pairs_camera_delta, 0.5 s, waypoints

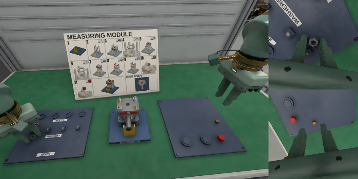R 294 26 406, 0 75 66, -8 -66 74, 30. L -365 166 441, 0 75 66, -70 47 -53, 25. Base. Camera 431, 0 -75 -67

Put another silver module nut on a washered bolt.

R: position x=+0 y=+0 z=+0 rotation rx=+0.2 ry=-0.1 rz=-0.1 | L: position x=+0 y=+0 z=+0 rotation rx=+0.0 ry=-0.4 rz=-0.4 grip=-25 | base forward=+0 left=+0 turn_left=+0.0
